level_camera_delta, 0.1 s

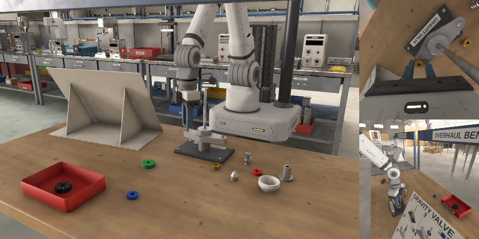R 23 325 943, 0 100 0, 34 0 -94, 27. Base. Camera 420, 0 31 95, 100 1 0

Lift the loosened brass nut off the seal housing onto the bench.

R500494500500500500495 B500500500
